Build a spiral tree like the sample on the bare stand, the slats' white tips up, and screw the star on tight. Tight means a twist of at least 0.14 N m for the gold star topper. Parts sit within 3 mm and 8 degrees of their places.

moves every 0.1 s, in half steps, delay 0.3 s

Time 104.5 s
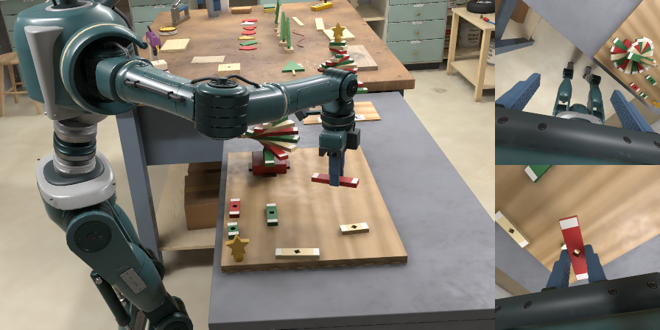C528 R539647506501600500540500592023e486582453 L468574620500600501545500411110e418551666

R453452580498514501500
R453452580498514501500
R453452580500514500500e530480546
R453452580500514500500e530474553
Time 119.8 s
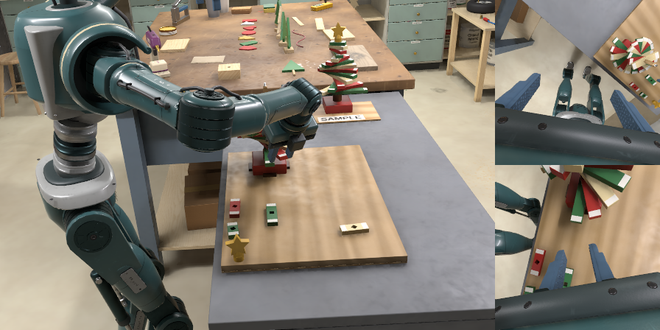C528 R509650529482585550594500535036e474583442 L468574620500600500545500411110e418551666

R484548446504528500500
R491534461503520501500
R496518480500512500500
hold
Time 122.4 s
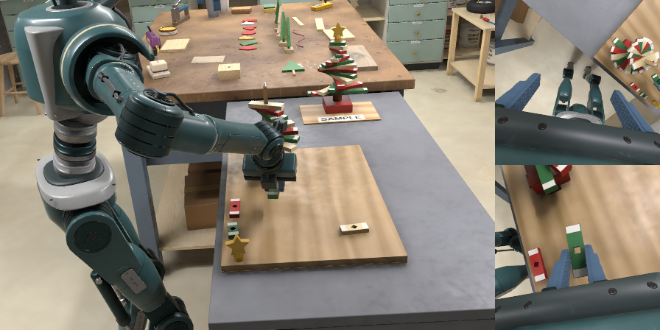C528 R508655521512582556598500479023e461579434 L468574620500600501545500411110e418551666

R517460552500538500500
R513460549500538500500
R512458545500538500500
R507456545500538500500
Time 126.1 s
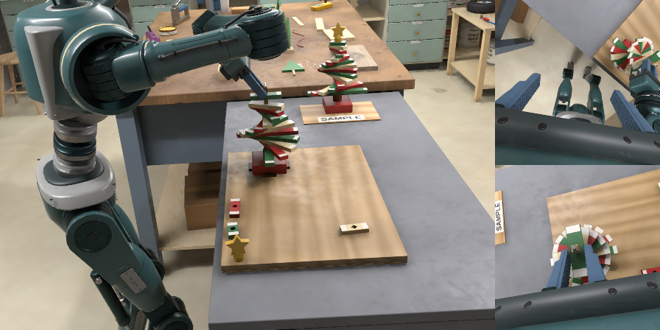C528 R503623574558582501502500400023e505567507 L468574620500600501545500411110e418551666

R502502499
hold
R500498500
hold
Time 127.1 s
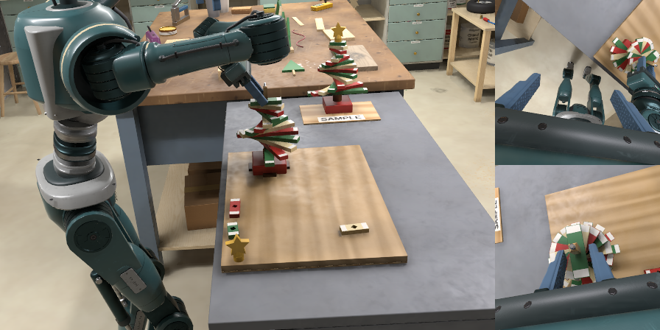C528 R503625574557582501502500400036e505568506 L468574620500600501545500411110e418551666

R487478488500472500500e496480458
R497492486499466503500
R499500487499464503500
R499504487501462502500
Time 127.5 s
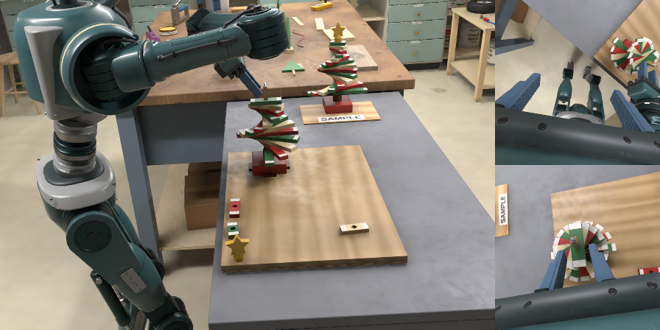C528 R499618573557582508514500401036e504564502 L468574620500600500545500411110e418551666

R498506484499462503500
R501506480499464503500
R502508480501464502500
R504512477501464502500
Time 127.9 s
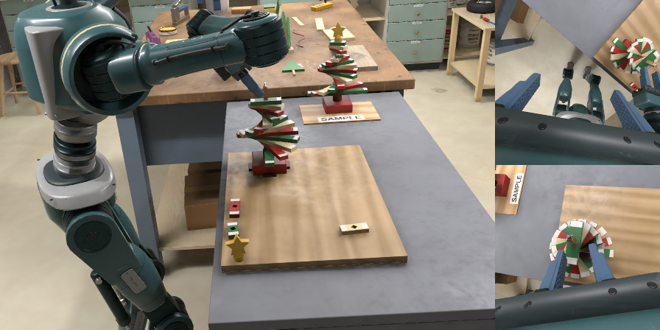C528 R499618570552583521538500408036e503565492 L468574620500600500545500411110e418551666

R505516470501462502500
R510524461500462500500
R513532452500464500500
R509540442501464502500
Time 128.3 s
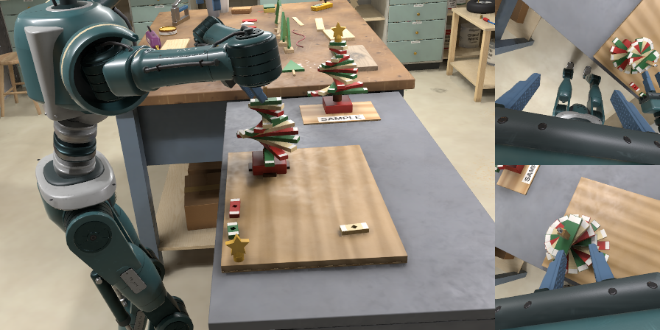C528 R500620565544583534562500421036e500569477 L468574620500600500545500411110e418551666

R502548436501462502500
R488556434498462501500
R477562432498464501500
R467568434496464502500
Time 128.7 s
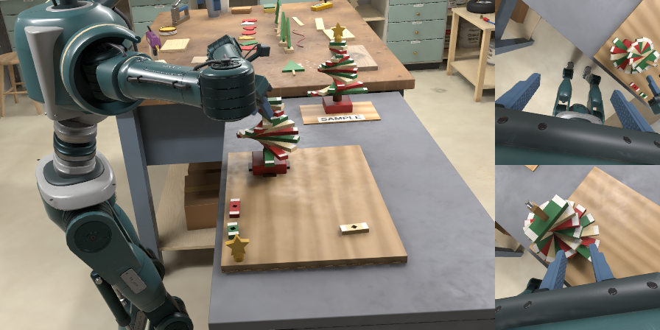C528 R502628554532583545581500441036e489575456 L469574620500600500545500411110e418551666

R460572434496464502500
R457572436498464501500
R455572436503464501500
R456572440504466500500
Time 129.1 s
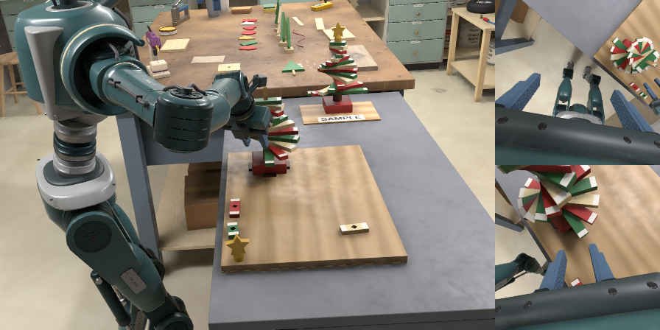C528 R495644537517585550595500468036e468581438 L468574620500600500545500411110e418551666

R460572443506470500500e452498483
R467560455506476498500e465498488
R476542469506482498500
R487522484
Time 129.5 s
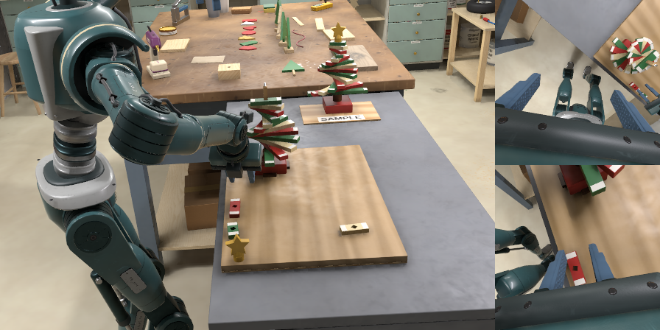C528 R487658525505584555599501490036e458581433 L468574620500600500545500411110e418551666

R496508495500496500500
R500500500
hold
R500502500
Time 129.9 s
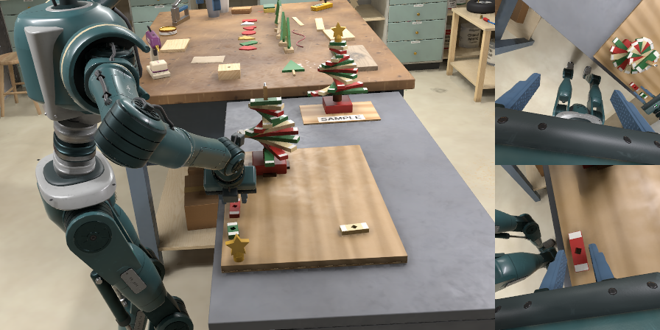C528 R483666519500582557600500500036e453581431 L468574620500600501545500411110e418551666

R500520500
R498536501
R498530501
R500514500500500500480
hold
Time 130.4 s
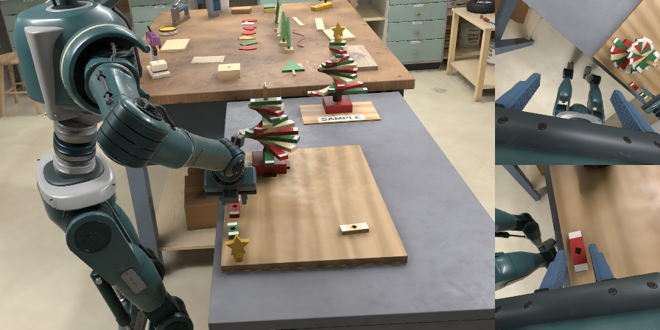C528 R483669519500582557600500501036e456581433 L468574620500600501545500411110e418551666

R500502500
hold
hold
hold
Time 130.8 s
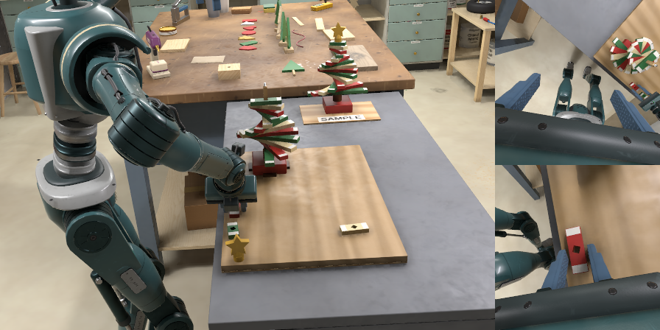C528 R483672520500582557600500501024e458581433 L468574620500600501545500411110e418551666

hold
R501476502500502500490
R504450505500504500500
R518430518500512500500
R533420534500522500500
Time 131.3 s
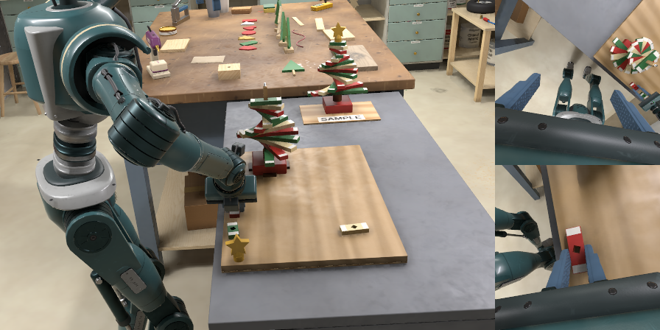C528 R482671519500582557600500500023e458581433 L468574620500600501545500411110e418551666

R546418544498532501500
R551422551500536500500
R553422552500538500500
R553422552500538500500
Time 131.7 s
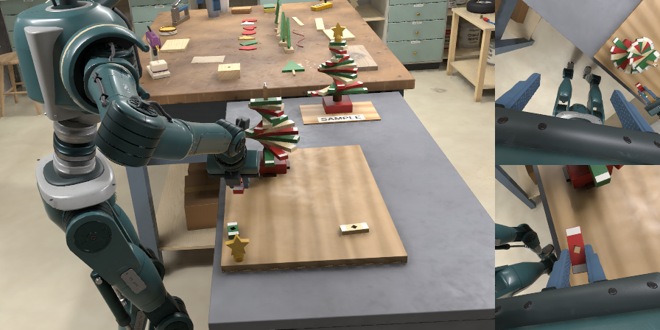C528 R488656525507582557599500488023e453580431 L468574620500600501545500411110e418551666

R553422550500538500500
R553422550500538500500
R550424549500538500500
R544428549500538500500
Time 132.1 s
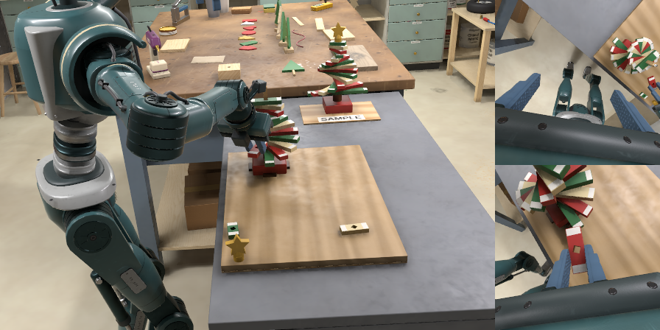C528 R500636537524582552591500458023e466581437 L468574620500600501545501411110e418551666

R533432549500538500500e572470561
R521438547499538498500e568460572
R508448546499538498500e563462576
R494456543500538500500
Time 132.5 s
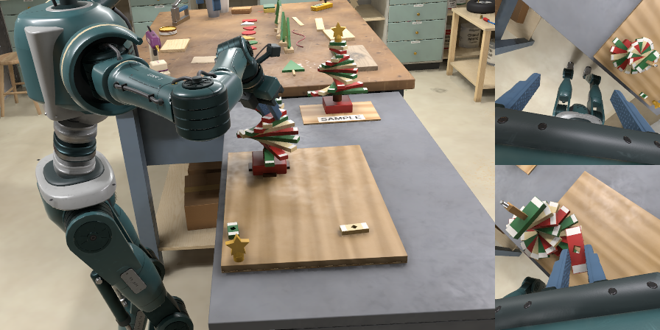C528 R509622547536582544578500437023e478578446 L468574620500600501545501411110e418551666

R476466542500538500500
R459478538499536498500
R454488531499530498500
R459496521500522500500
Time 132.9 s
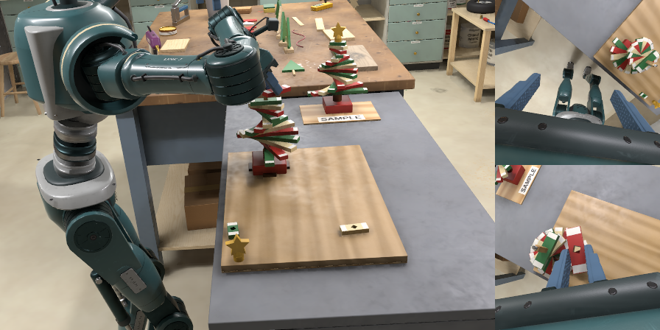C528 R509611557547582533557500418023e492570462 L469574620500600501545500411110e418551666

R478500509
R493502503
hold
hold
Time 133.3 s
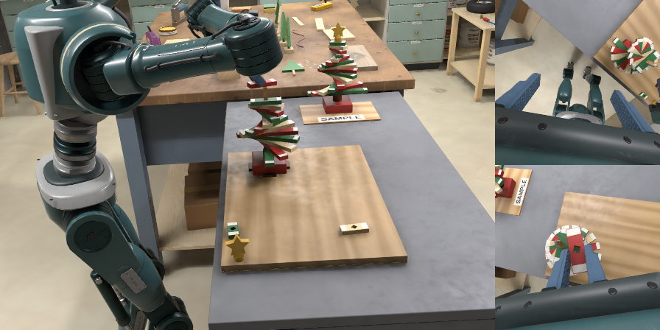C528 R500609563553582523540500408023e500564481 L468574620500600501545500411110e418551666

hold
hold
R505500517
R511500537
R513502547
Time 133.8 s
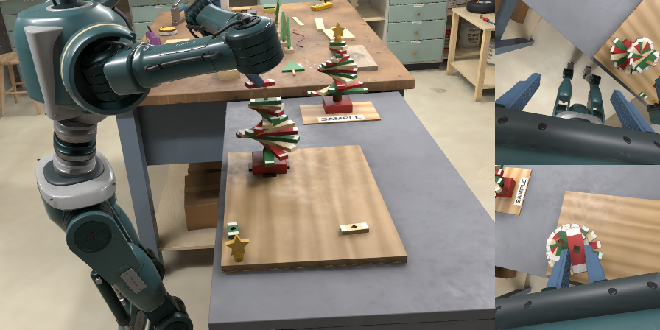C528 R500609563553582523540500408023e500564481 L468574620500600501545500411110e418551666

R512502545e507490545
R508508529
R503516514
R502522504
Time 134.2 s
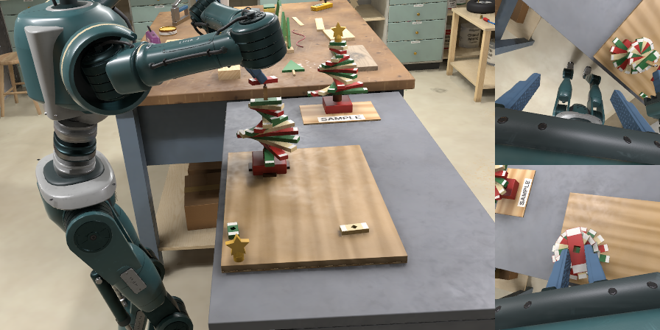C528 R503609572552582523540500408023e503563489 L469574620500600501545500411110e418551666

R500524500
R499530498
R499534498500502500500
R500534500
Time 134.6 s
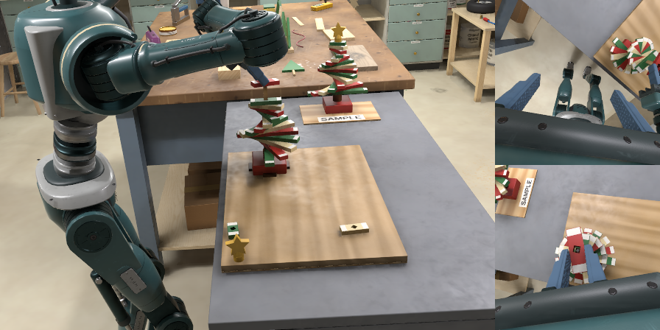C528 R503614573553582523540500408023e503565491 L468574620500600501545500411110e418551666

R500536500
R501524502
R500510500500500500515
R500504500500500500513
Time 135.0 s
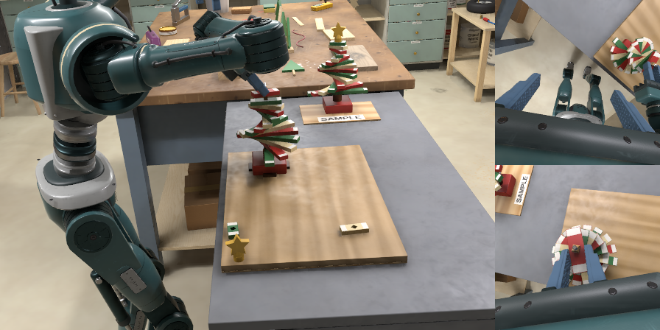C528 R503620573553582523539500408023e504568492 L468574620500600501545500411110e418551666

R500502500
R500498500
hold
hold
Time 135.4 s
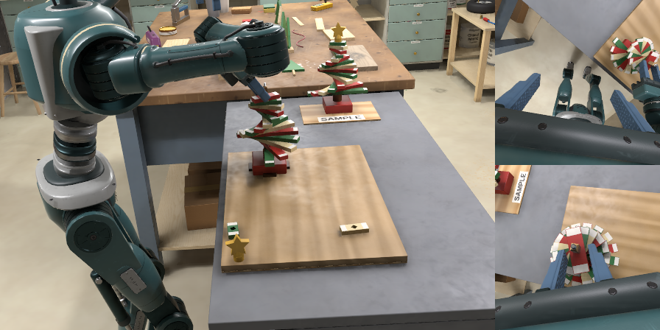C528 R503622573553582523539500408036e504570492 L469574620500600501545500411110e418551666

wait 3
R491476495
R484450487
R492436471499502503500e487464468
R513442454497506503500e483470447
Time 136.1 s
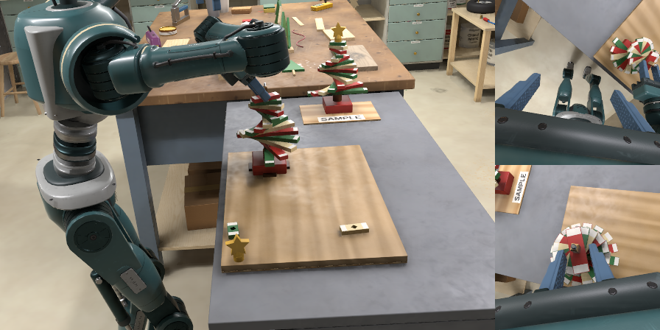C528 R503622573553582523539500408036e504569492 L468574620500600501545500411110e418551666

R532482435498508505500e478498425
R544528422499510507500
R550554417498510505500
R549562418498508505500
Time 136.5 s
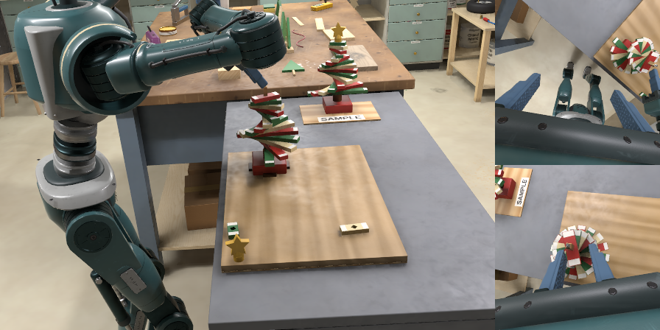C528 R502610567552583521538500407036e502563485 L468574620500600500545500411110e418551666

R546564421500508504500
R546564421500508504500
R546564423498508505500
R546564423498508505500
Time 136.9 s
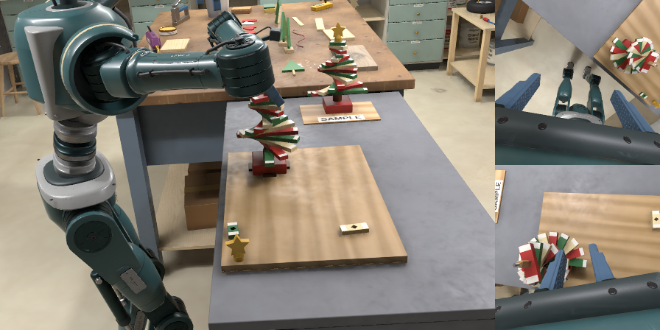C528 R513619550550585517531500405036e495571466 L469574620500600500545500411110e418551666

R546564423499508503500
R546564423499508503500
R546564423500508504500
R546564423500508504500
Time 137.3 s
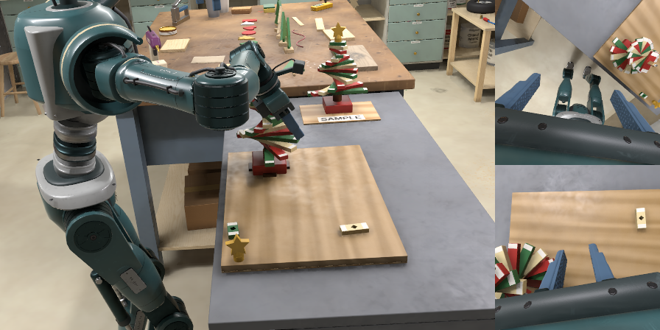C528 R523633533547587513526500403036e485578452 L468574620500600500545500411110e418551666

R547564420500508504500
R546564423500508504500
R545562424500508504500
R543560426500508504500
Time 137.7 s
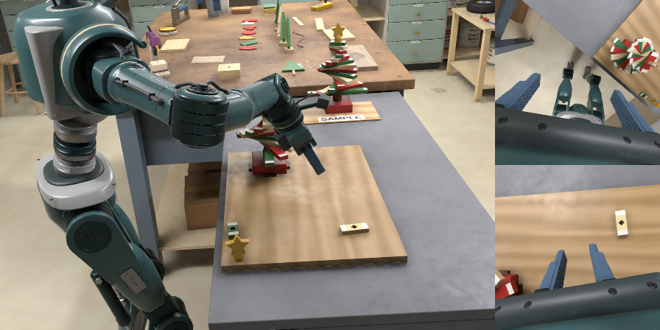C528 R534649514545589509519500402036e476582443 L468574620500600500545500411110e418551666

R537550437499508503500
R526534457e507498501
R513516480500502500500
R506504493
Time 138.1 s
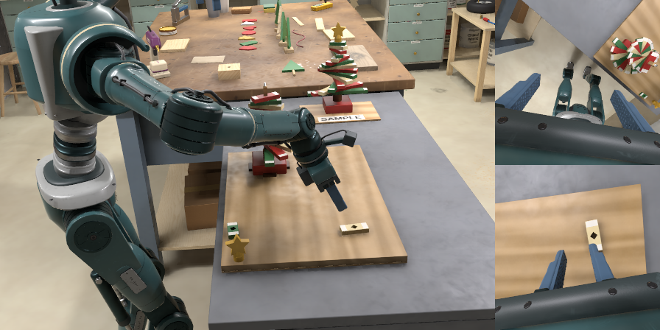C528 R544663497542590506514500401036e475583443 L468574620500600501545500411110e418551666

hold
hold
R503508503
R508518503
